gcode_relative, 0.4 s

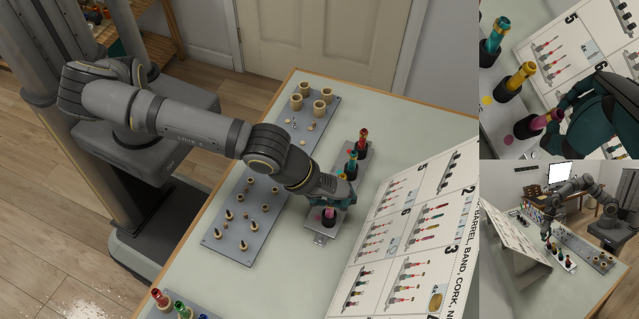R 595 -36 928, 0 0 -100, 92 40 0, 6, tips 15 25 90, 15 51 92, 5 37 54. Base. Camera 731 -416 1636, -39 45 -80, 84 53 -12

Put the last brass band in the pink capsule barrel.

G91 G1 X-0.1 Y0.5 Z8.7 A0.0 B0.0 C0.0 S10.1
M100 (thumb) 0.0 -5.5 1.4
M100 (index) -0.8 6.3 0.9
